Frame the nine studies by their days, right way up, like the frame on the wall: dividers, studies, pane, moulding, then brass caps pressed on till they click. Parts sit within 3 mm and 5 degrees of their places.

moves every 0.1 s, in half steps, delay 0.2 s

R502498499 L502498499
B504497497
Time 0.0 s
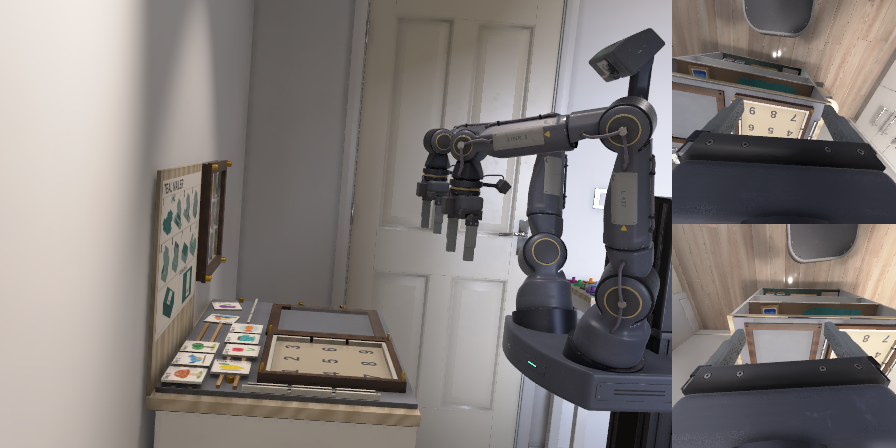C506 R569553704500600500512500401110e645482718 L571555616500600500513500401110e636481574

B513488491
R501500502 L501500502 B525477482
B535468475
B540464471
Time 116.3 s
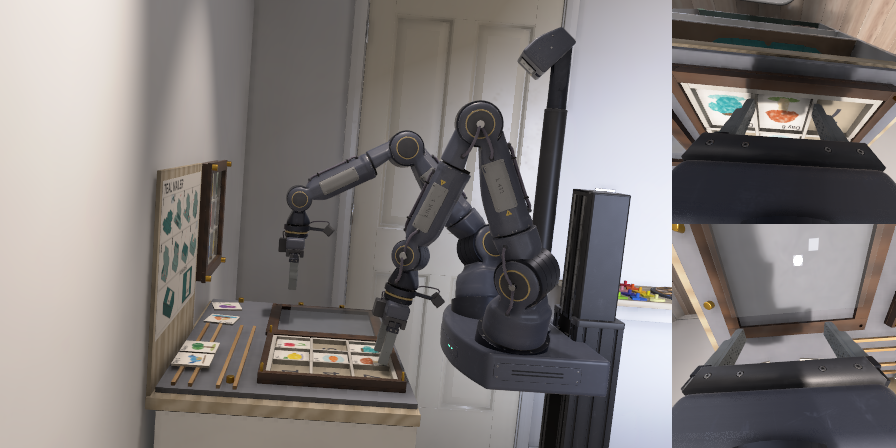C506 R479597709500600500502500400110e548501715 L534614618480598500502500400081e575484610

R400516551497482527500 L502456483
R392516556496482530500 L506456458500500496500
R395516554496482530500 L509466431501500493500
R399516552495482528500 L511478413501500490500
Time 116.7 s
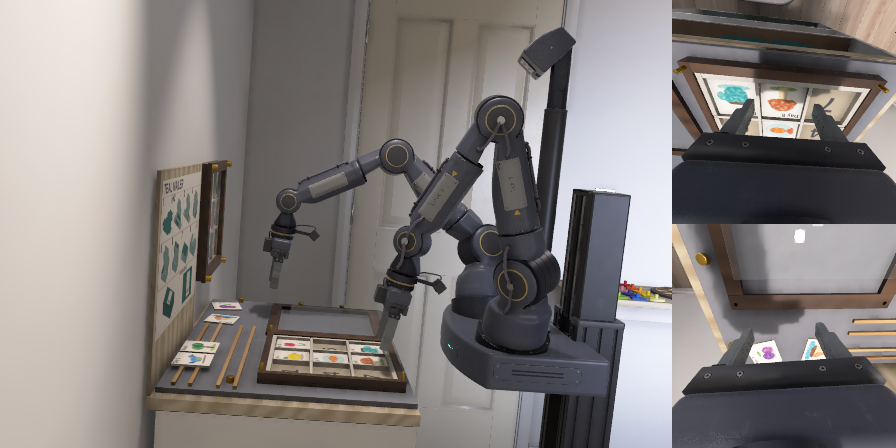C506 R463600717486599497512499401086e542508720 L534606616480598500502500400081e585481604

R419528543497486523500 L512488404499500489500
R448548527499492514500 L511490402499500489500
R476556511500496509500 L513490401499500489500
R495548503 L513488401499500489500
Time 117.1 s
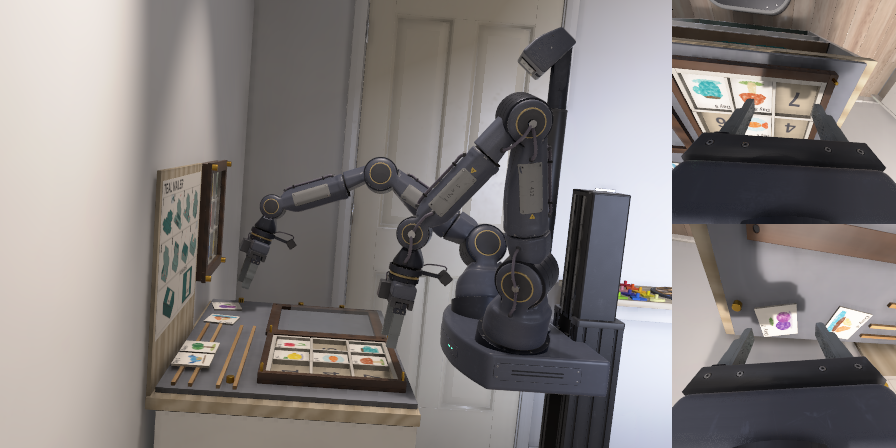C506 R441606728468594491525499403086e533524729 L537601597487599500502501400081e594482589

R500530500499500503500 L513488401499500489500
R502514499 L512488404500500491500
L511490413500500491500
L509492431501500493500
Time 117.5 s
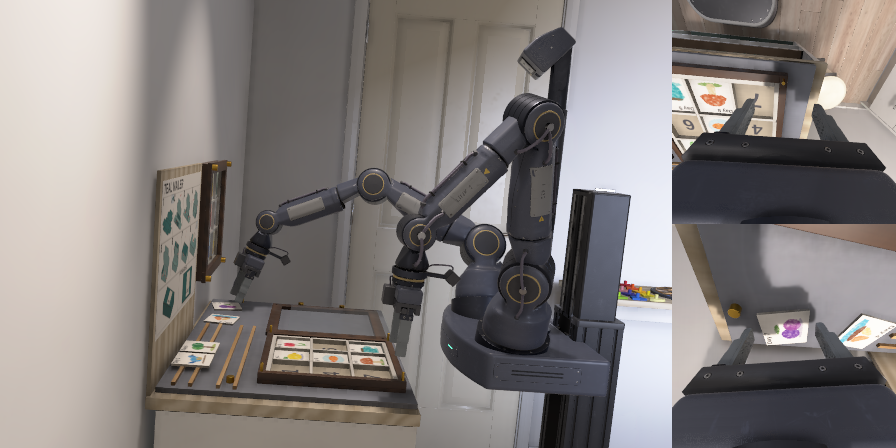C506 R440615729466593490526500403086e531528729 L539599579494600500502501400081e595482585

L506494458500500496500
L503496480
L503498496
hold
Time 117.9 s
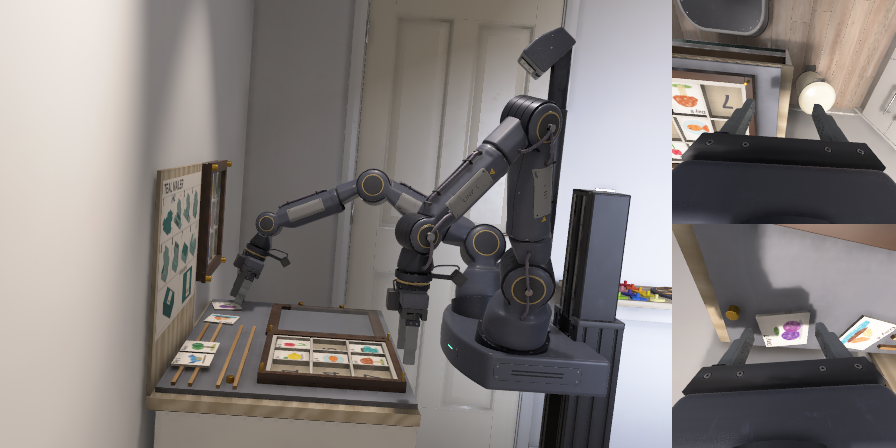C506 R439615729465593490526500403086e531528729 L541597564499600501502501400081e594483584

R503498501
hold
hold
L502500503
R503496501
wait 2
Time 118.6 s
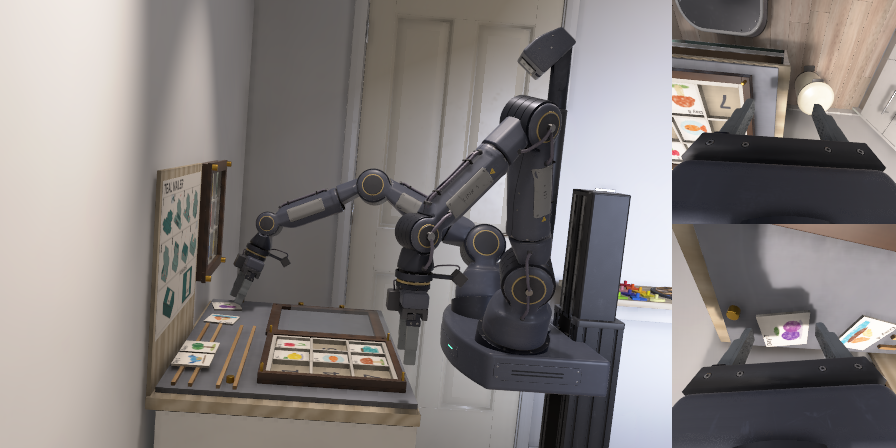C506 R440615729465593490526500403086e531528730 L541597564499600501502501400081e593483584

hold
R503512501
R503522501500498500500
R503524501
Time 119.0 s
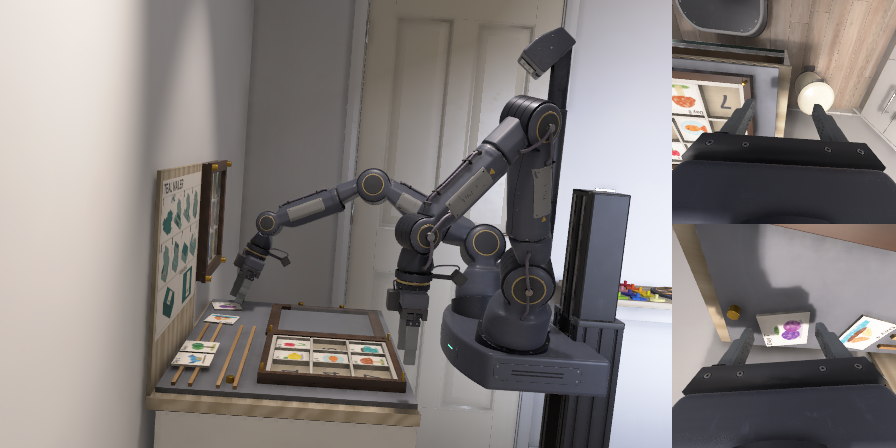C506 R440615729465593490526500403086e531528730 L541597564499600501502501400081e593483584

R500514500
R502508499
hold
hold
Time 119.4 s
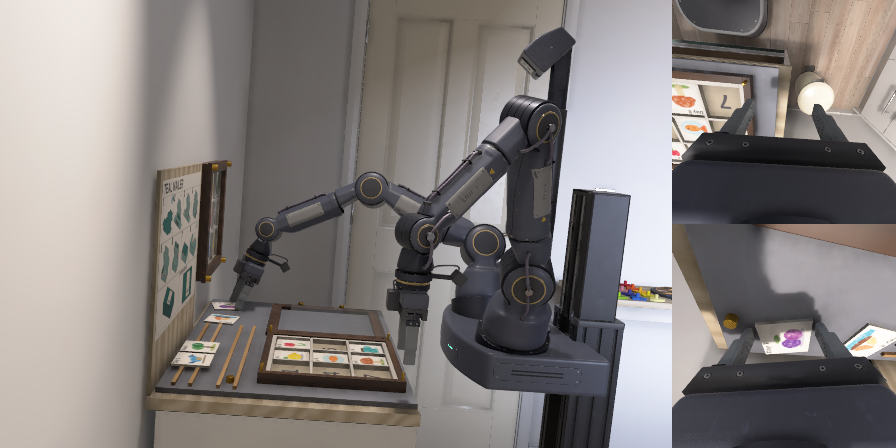C506 R440619729466593490527500404086e530530730 L541597564499600501502501400081e593483584

hold
R503498501500500500486
hold
hold
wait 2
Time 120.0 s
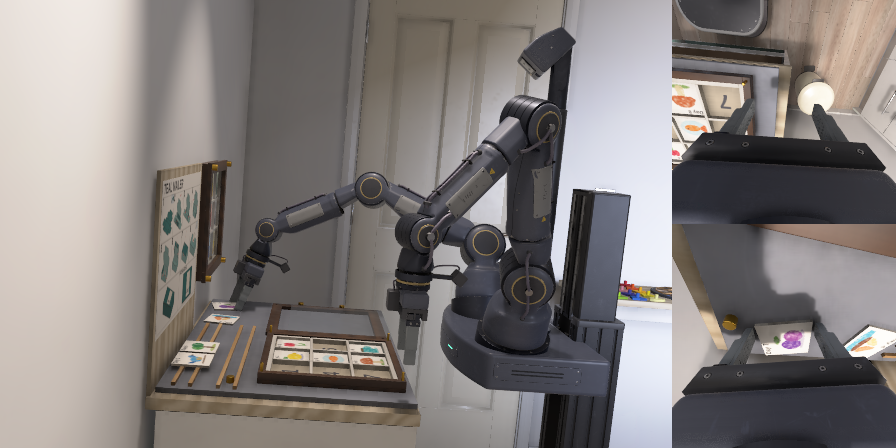C506 R440620729466593490527500404076e530531730 L541597564499600501502501400081e593483584

R502498499500500500496
R502490499
R503474501
R501458502
R503450501
R507440492500498500500
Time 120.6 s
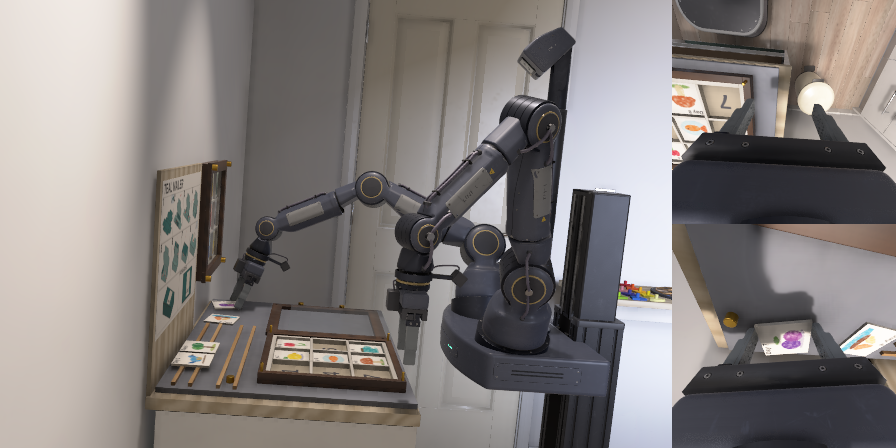C506 R440617729466593490527500404076e531529730 L541597564499600501502501400081e593483584

R515432478502494499500
R532442455502488499500
R549470429503480498500
R562490410503474498500
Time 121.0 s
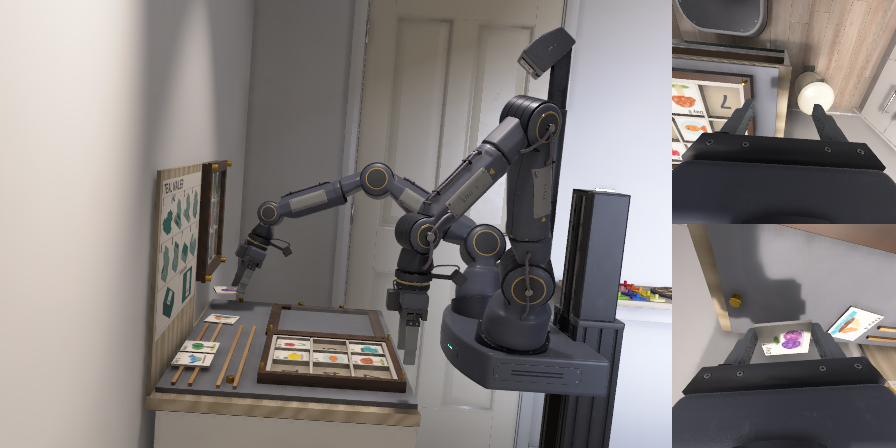C506 R441604726466594490530500405076e536519728 L541597564499600501502501400081e593483584

R566498405505472497500
R569498402504470495500
R568498404504472495500e521466463
R566498405503472496500
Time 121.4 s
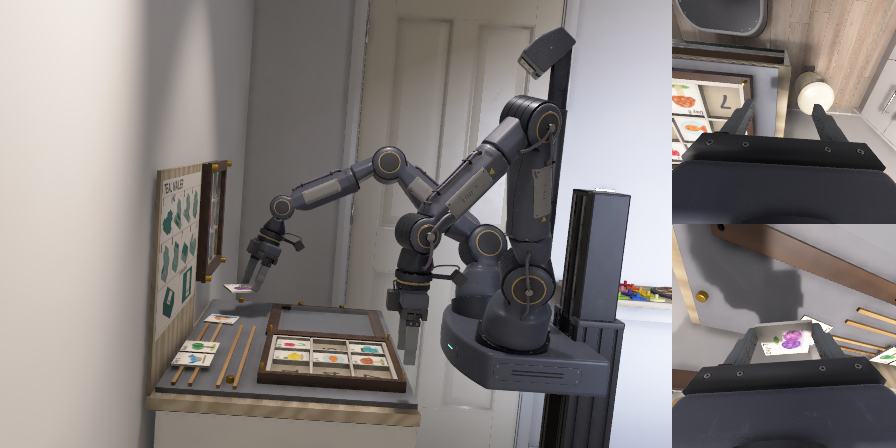C506 R454602708470594487547503412076e542509723 L541597564499600501502501400081e593483584

R566498405503472496500
R566498405503472498500
R567498403505472497500
R566498405504472495500
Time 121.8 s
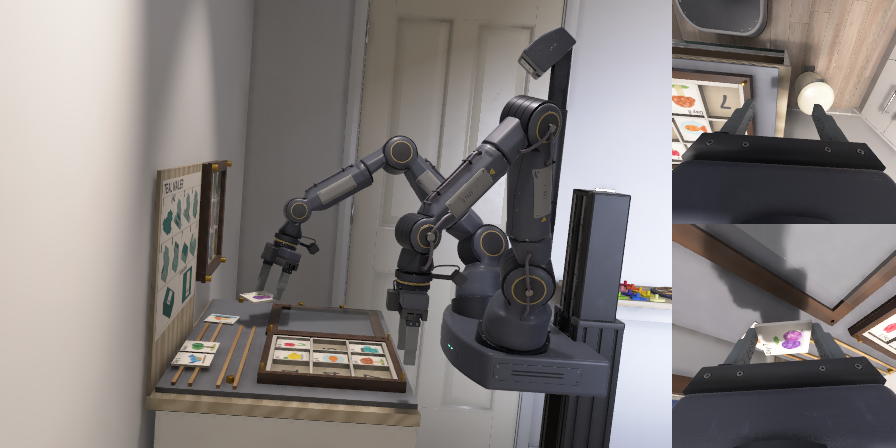C506 R468602688475595484564503423076e546503716 L541597564499600501502501400081e593483584

R566496405504472495500
R565498408503472496500
R568498404503472496500
R568498404503472496500
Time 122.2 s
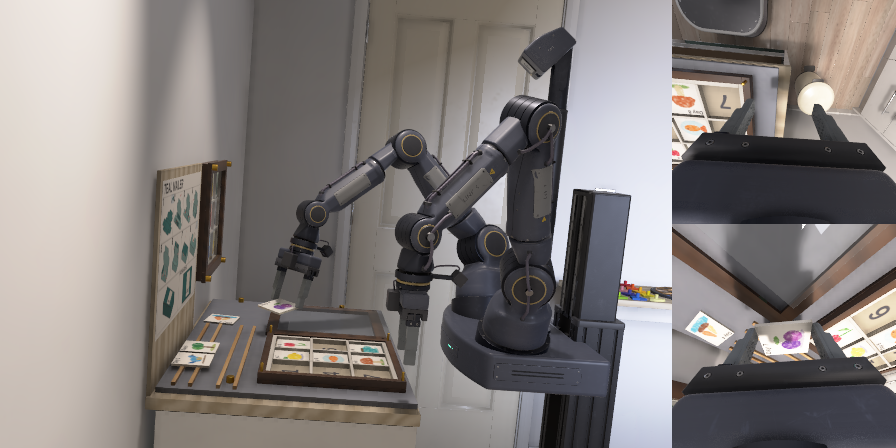C506 R481602668481597483578504437076e550500708 L541597564499600501502501400081e593483584

R565498408503472498500
R565498408505472497500
R567498407504472495500
R567498407503472496500
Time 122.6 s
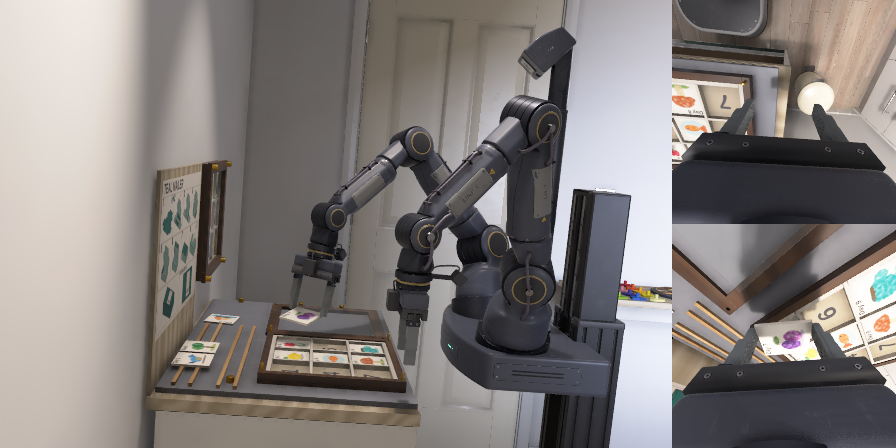C506 R495602648487597482589504455076e552499698 L541597564499600501502501400081e593483584

R567498407503472496500
R566498405503472498500
R565498408503474498500
R565498408503472498500
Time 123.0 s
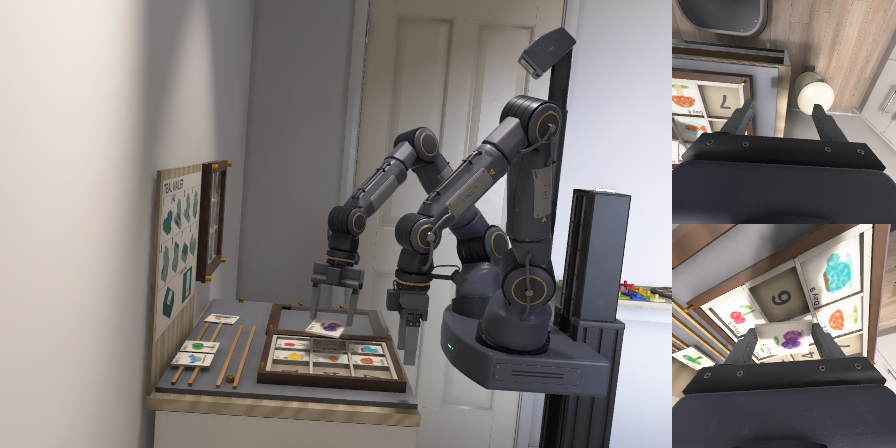C506 R509601629493598483596502474076e554500688 L541597564499600501502501400081e593483584

R567496407503472496500
R561504417503474496500
R550518433503480496500
R535530455502486499500
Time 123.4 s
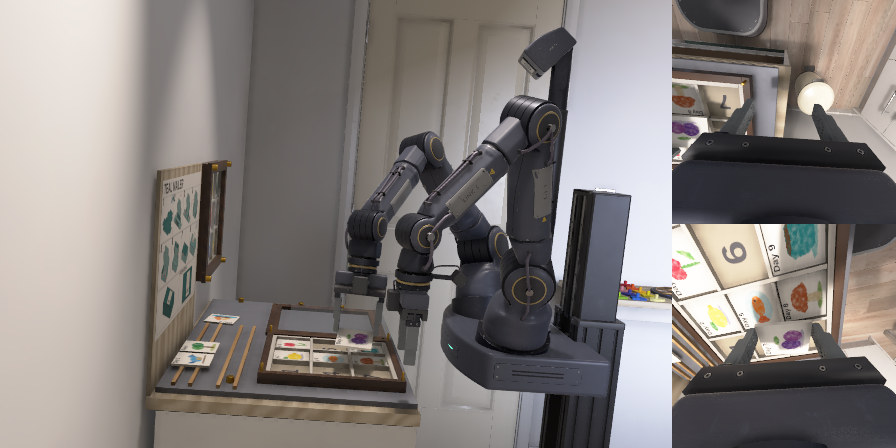C506 R521601612497599485600501491076e556503679 L541597564499600501502501400081e593483584

R518536479
R505528497
R502514503
hold
